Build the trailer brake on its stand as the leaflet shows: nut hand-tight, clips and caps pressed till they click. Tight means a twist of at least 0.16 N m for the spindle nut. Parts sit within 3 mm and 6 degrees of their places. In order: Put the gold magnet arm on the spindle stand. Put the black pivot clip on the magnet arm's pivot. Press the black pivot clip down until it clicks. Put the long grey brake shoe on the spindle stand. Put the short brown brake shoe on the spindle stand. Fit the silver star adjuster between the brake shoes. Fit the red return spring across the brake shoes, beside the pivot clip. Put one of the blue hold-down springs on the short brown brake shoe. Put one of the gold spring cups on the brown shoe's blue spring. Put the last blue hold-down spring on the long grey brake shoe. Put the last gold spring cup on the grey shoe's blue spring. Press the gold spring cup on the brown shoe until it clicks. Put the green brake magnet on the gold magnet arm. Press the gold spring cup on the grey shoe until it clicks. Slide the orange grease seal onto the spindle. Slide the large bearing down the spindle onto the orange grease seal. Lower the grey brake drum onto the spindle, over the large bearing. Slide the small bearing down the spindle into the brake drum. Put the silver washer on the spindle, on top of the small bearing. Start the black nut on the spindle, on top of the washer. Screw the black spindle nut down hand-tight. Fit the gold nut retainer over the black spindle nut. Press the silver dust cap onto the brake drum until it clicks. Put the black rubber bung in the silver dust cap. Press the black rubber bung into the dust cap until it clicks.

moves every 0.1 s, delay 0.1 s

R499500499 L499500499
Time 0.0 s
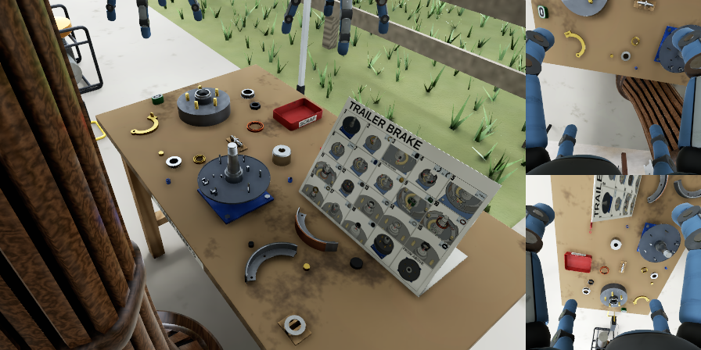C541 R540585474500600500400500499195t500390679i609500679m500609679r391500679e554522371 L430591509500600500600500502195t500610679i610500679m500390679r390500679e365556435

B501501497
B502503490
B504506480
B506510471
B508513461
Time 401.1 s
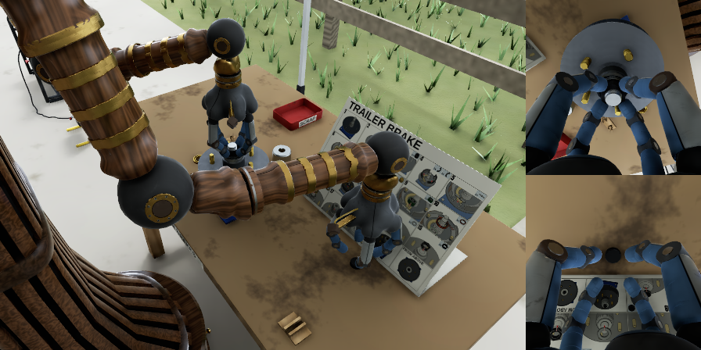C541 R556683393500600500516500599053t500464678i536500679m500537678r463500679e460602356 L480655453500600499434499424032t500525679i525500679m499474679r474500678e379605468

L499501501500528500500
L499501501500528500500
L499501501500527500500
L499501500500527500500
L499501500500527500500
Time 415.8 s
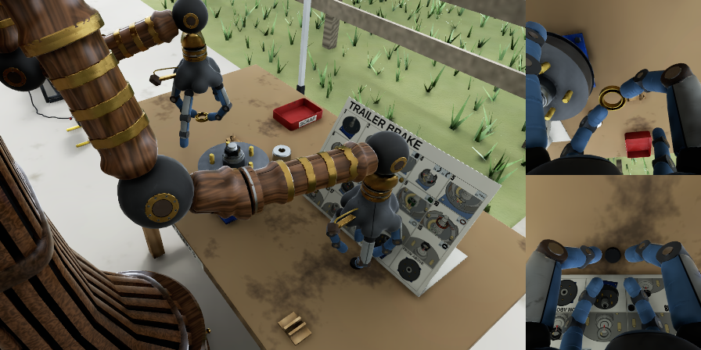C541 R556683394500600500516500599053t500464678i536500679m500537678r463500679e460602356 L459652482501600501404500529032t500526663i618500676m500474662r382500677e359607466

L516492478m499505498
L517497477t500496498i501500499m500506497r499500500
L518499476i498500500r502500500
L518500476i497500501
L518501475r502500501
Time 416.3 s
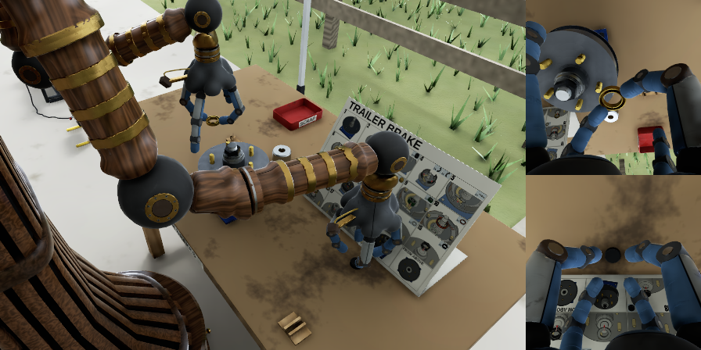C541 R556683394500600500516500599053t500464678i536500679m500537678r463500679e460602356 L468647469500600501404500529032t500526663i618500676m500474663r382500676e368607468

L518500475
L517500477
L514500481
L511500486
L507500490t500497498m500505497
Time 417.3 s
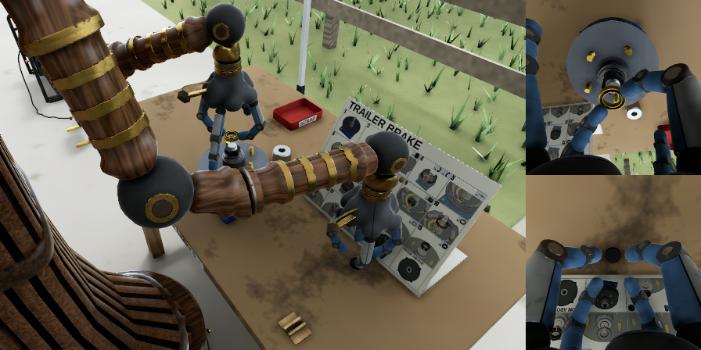C541 R556683394500600500516500599053t500464678i536500679m500537678r463500679e460602356 L480647454500600500404500529033t500526663i624500673m500474663r376500673e381605470

L498502500
L499504500
L499506501i502500499r498500499
L499506501
L499506500
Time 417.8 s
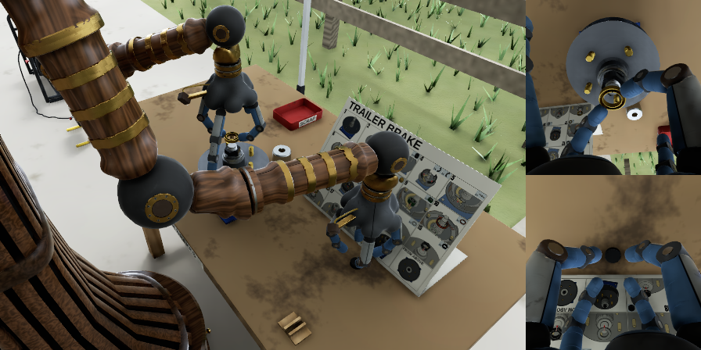C541 R556683394500600500516500599053t500464678i536500679m500537678r463500679e460602356 L480649454500600500404500529033t500526663i631500669m500474663r370500669e381605469

L499506500
L499506500
L499506500
L498505500
L498504501
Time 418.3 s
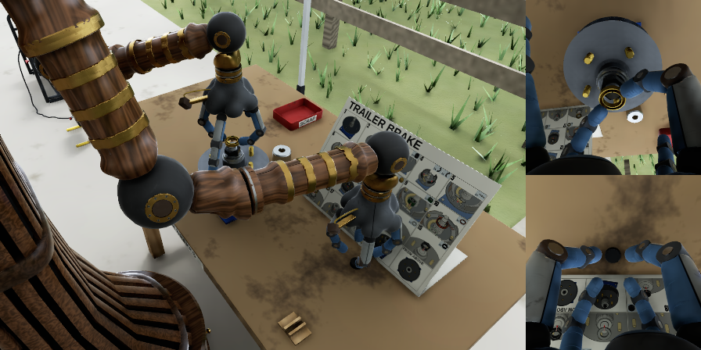C541 R556683394500600500516500599053t500464678i536500679m500537678r463500679e460602356 L480652454500600500404500529033t500526663i632500669m500474663r369500669e380605469

L499503501
hold
hold
hold
L499501499
hold
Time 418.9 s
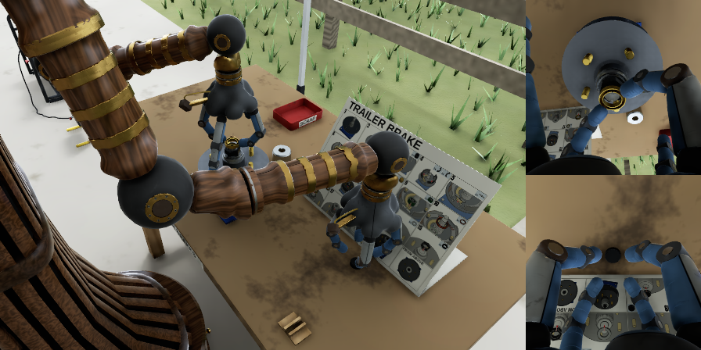C541 R556683394500600500516500599053t500464678i536500679m500537678r463500679e460602356 L480653454500600500404500529033t500526663i632500669m500474663r369500669e380605469

L499502500
L499502500
L498503500
L498503500
L499503500
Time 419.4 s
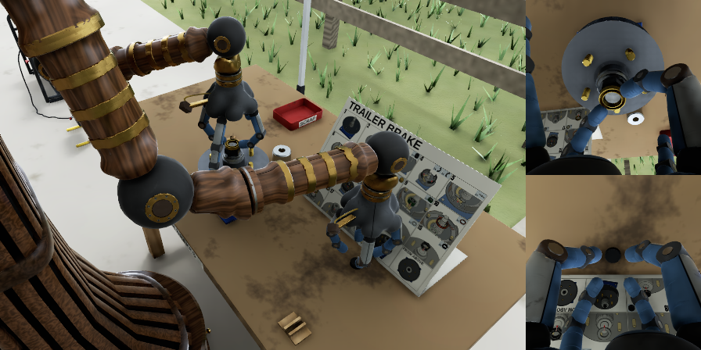C541 R556683394500600500516500599053t500464678i536500679m500537678r463500679e460602356 L480654454500600500404500529033t500526663i632500669m500474663r369500669e380605469

L499502500
L499502500
L499503500
L499503500
L499503500
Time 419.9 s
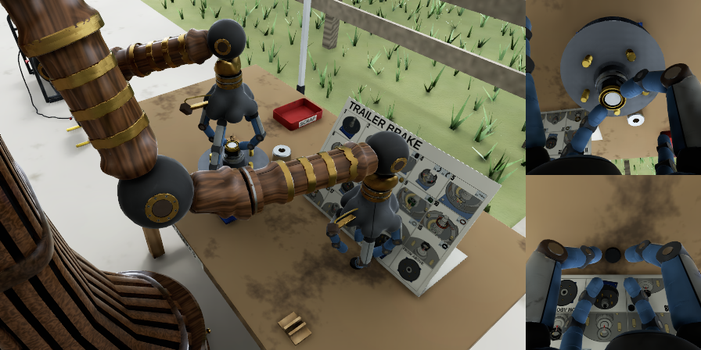C541 R556683394500600500516500599053t500464678i536500679m500537678r463500679e460602356 L480655454500600500404500529033t500526663i632500669m500474663r369500669e379605469

hold
L498503500
L499500500
hold
hold
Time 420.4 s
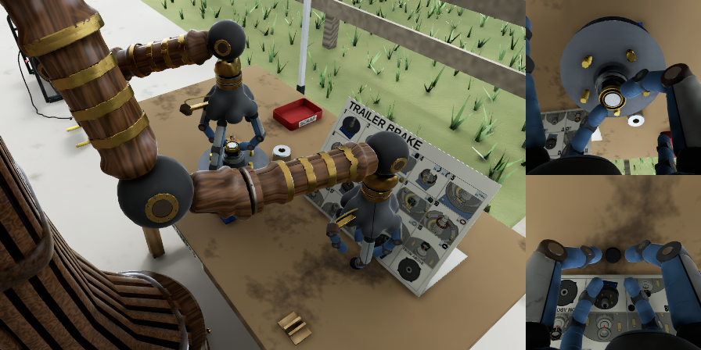C541 R556683394500600500516500599053t500464678i536500679m500537678r463500679e460602356 L480655454500600500404500529032t500527663i632500669m500474663r369500669e379605469

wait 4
L498500500
hold
L499500500
hold
hold
Lt500499499
Lt500508506i497500502m501493506r503500502
Lt500528516i490500505m500468518r510500505
Lt500560519i483500508m500443519r517500508
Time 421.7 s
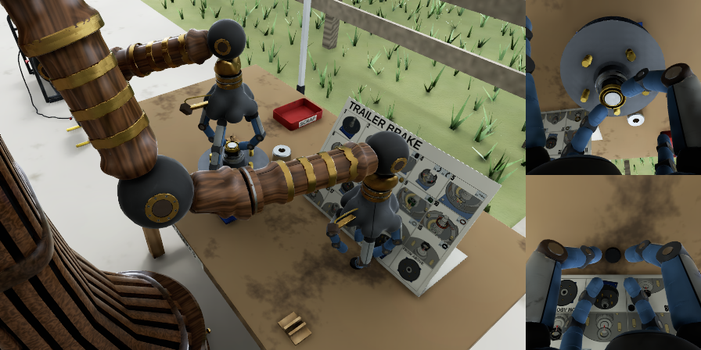C541 R556683394500600500516500599053t500464678i536500679m500537678r463500679e460602356 L480655454500600500404500529040t500531667i630500670m500472666r370500670e379605469

Lt500567510i482500508m500435512r517500508
Lt500548500m500452500r512500505
Lt500525496m500471496
Lt500511497m500484495
Lt500506498
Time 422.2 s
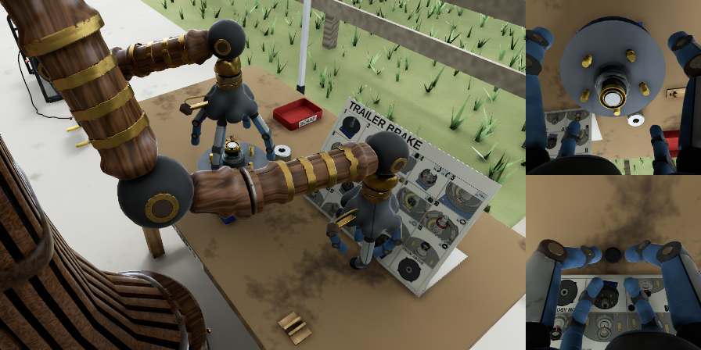C541 R556683394500600500516500599053t500464678i536500679m500537678r463500679e460602356 L480655454500600500404500529190t500607680i611500679m500397681r390500678e379605469

hold
L498499500t500494499i496500500m500502499r504500500
L498495500t500488500i491500500m500509500r509500500
L499490500t500488500i488500500m500513500r512500500
L502485504t500491500i489500500m500512500r512500500
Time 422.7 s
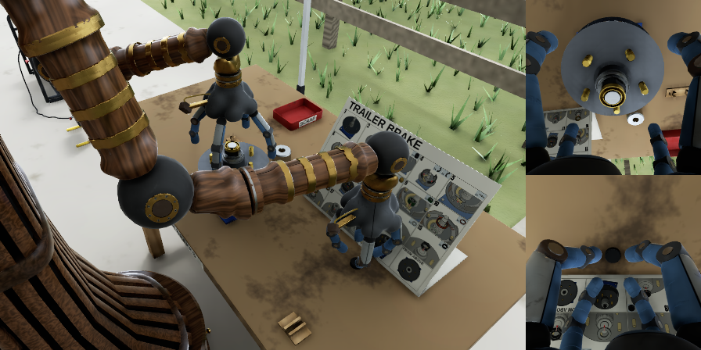C541 R556683394500600500516500599053t500464678i536500679m500537678r463500679e460602356 L480654454500600500404500529183t500601679i603500679m500398679r397500679e379605469

L506482508500499500500t500494500i489500500m500512500r512500500
L512483516500498500500t500495500i489500500m500512500r512500500
L518488523500497500500t500495500i489500500m500512500r512500500
L523494529500496500500t500494500i489500500m500512500r512500500
L526499533500496500500t500492500i489500500m500512500r512500500
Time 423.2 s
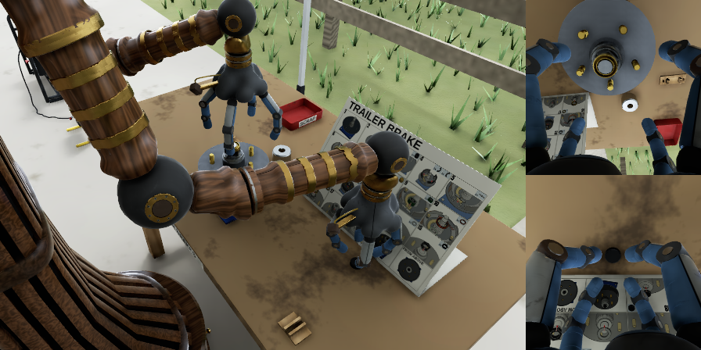C541 R556683394500600500516500599053t500464678i536500679m500537678r463500679e460602356 L487645462500600500403500526153t500590679i586500679m500417679r416500679e386603472

L528501535500496500500t500492500i488500500m500512500r512500500
L528503535500496500500t500491500i488500500m500512500r512500500
L527505533500496499500t500491500i488500500m500512500r512500500
L525509532500496499500t500490500i488500500m500512500r512500500
L523516530501497499500t500491500i488500500m500512500r512500500
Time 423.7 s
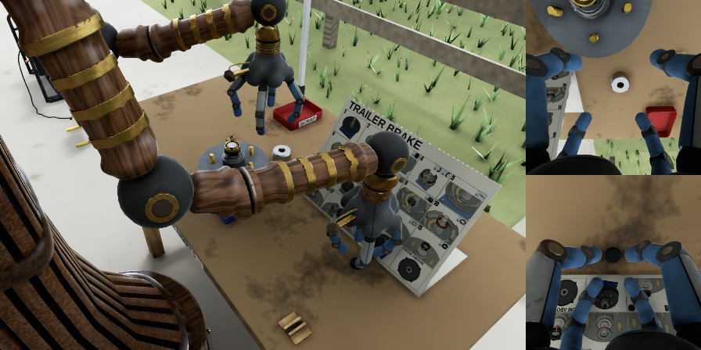C541 R556683394500600500516500599053t500464678i536500679m500537678r463500679e459602356 L504647480500600500402500518122t500576679i568500679m500435679r434500679e401598479

L520522527t500489500i488500500m500512500r512500500
L516530522500499499500t500488500i488500500m500512500r512500500
L512538517t500488500i488500500m500505500r506500500
L507542511t500488500i494500500m500505500r505500500
L504542506501500498500t500488500i495500500r504500500
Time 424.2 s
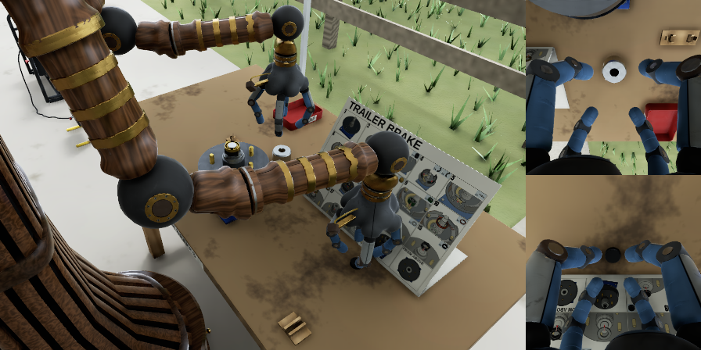C541 R556683394500600500516500599053t500464678i536500679m500537678r463500679e459602356 L514663492499600500401499516089t500559679i550500679m500450679r450500679e410593484

L501539503t500498499i495500499m500505499r505500499
L498534500t500491497i483500495m500517495r517500495
L498525499t500496500i499500500m500501500r501500500
L498516499t500493499i493500498m500507498r507500498
L498507499t500500501i508500502m500492502r492500502
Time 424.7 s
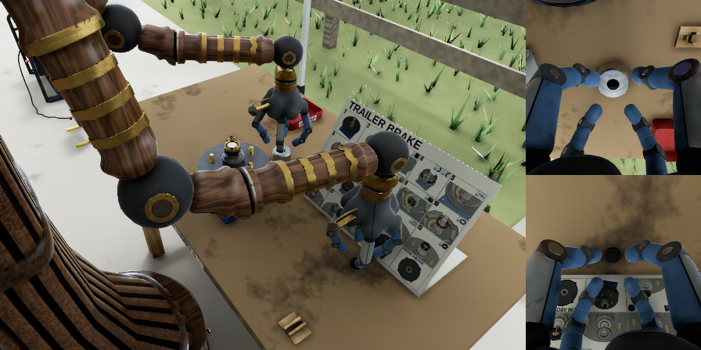C541 R556683394500600500516500599053t500464678i536500679m500537678r463500679e459602356 L515680494500600500401500515067t500547678i540500677m500460677r459500677e413591484

L498502499t500501501m500494502r494500502
hold
hold
R500504500t500504501i496500500m500496501r505500500 L500505500
R501509500 L500511500
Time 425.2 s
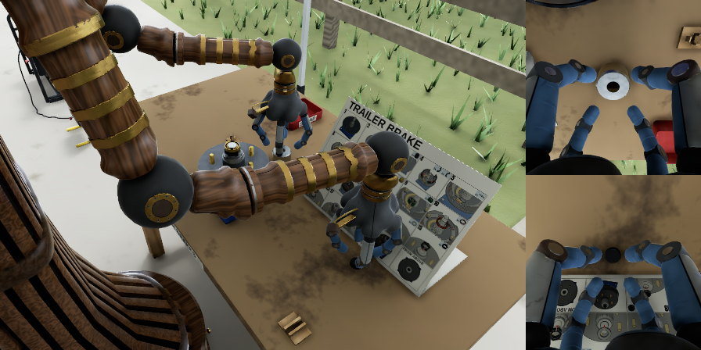C541 R556684394500600500516500599053t500464678i536500679m500537678r463500679e459602356 L515682494500600500401500516074t500547679i546500678m500454679r454500679e413591484

R500512500t500504500i496500500m500496500 L500514500
R500513500t500504498i494500498m500495498r506500498 L500514500
R499513500t500501500i499500500m500499500r501500500 L499514500
R499512500 L498514500
R498510500 L498513500
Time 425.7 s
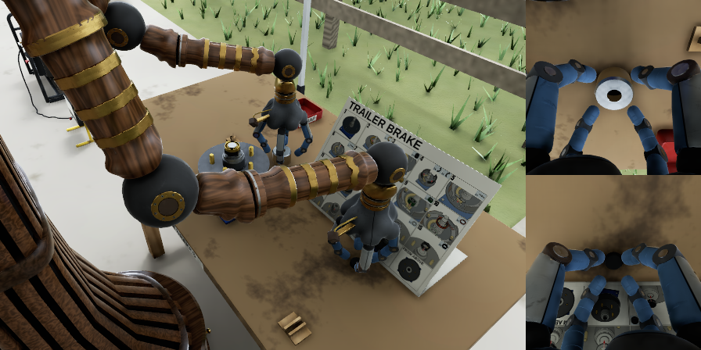C541 R557690394500600500516500599043t500469679i530500678m500531679r470500678e461601356 L515689493500600500401500516074t500547679i546500678m500454679r454500679e415590484

R499508500 L498510500
R499505500 L499506500
L499502500
hold
hold
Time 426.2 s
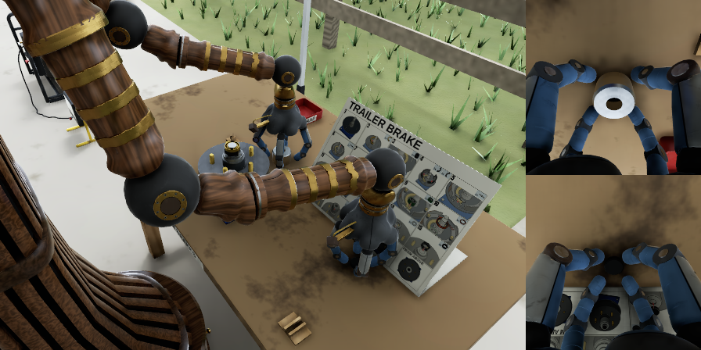C541 R557693394500600500516500599044t500468679i531500679m500532679r469500679e462601356 L515693493500600500401500516074t500547679i546500678m500454679r454500679e417589483

Lt500497500i498500500m500503500r503500500
Lt500495500i496500500m500505500r505500500
Lt500495500m500506500r505500500
Lt500495500i496500500m500506500r505500500
Lt500495500i496500500m500506500r505500500
Lt500495500i496500500m500506500r505500500
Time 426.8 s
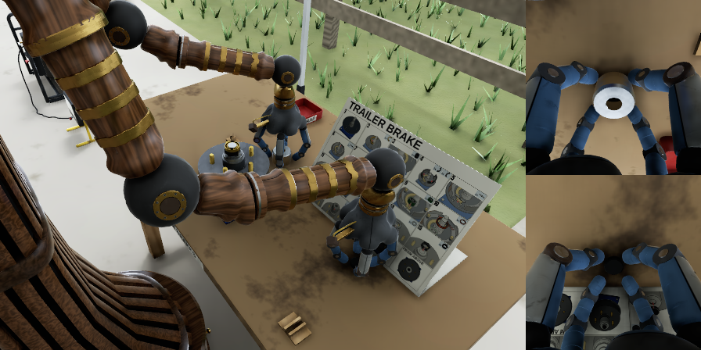C541 R557693394500600500516500599044t500468679i531500679m500532679r469500679e462601356 L515693493500600500401500516062t500541679i542500678m500460679r459500679e417589483

Lt500495500i496500500m500506500r506500500
Lt500501500i496500501m500501500r506500500
Li496500500r500500499
Lt500497499i499500499m500504498r503500498
Lt500488496i488500495m500516494r515500494
Lt500481492i476500489m500527487r527500488
Lt500476489i469500484m500534482r534500483
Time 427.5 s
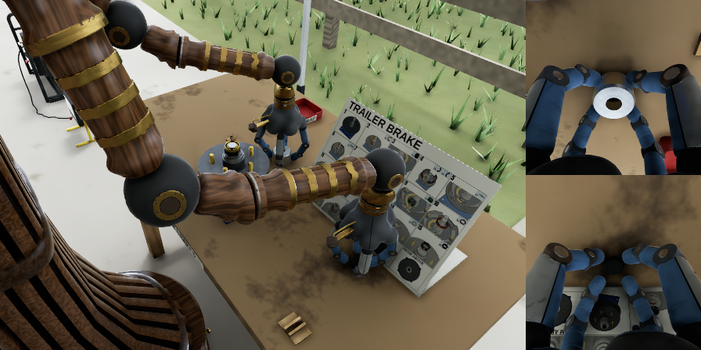C541 R557693394500600500516500599044t500468679i531500679m500532679r469500679e462601356 L515693493500600500401500516054t500537679i537500678m500464679r463500679e417589483

Lt500477489
hold
hold
L499495500
L499488501
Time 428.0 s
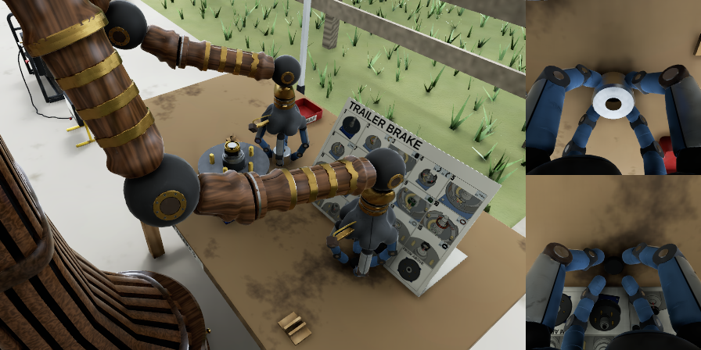C541 R557693394500600500516500599044t500468679i531500679m500532679r469500679e462601356 L515693493500600500401500516051t500536678i536500678m501465679r465499678e417589483

L499479500
L498472500
L497466499
L497461497
L494460493
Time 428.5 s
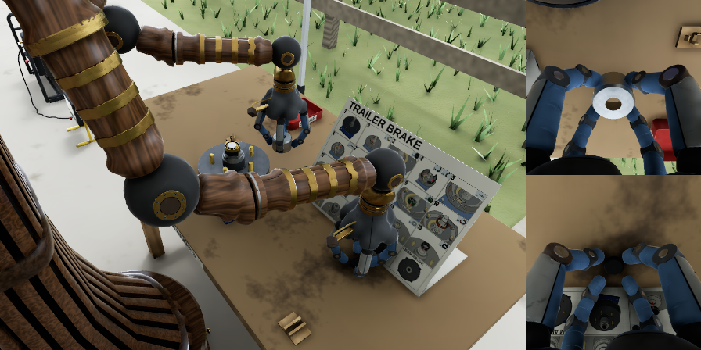C541 R557693394500600500516500599044t500468679i531500679m500532679r469500679e462601356 L515678493501600500401501516051t500536678i536500678m501465679r465499678e412592483

L490461490
L486463485i470498484m498533482r532501483
L483465481
L481467479
L479469477
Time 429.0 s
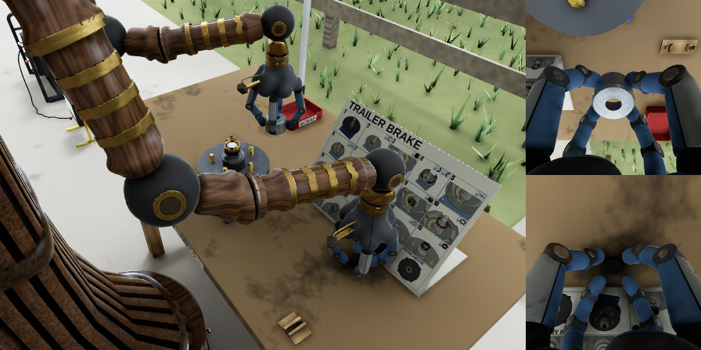C541 R557693394500600500516500599044t500468679i531500679m500532679r469500679e462601356 L508657486501600501401501516051t500536678i536500678m500465679r465500678e404596481

L477474475
L476479472
L474486470
L473493468
L472498466
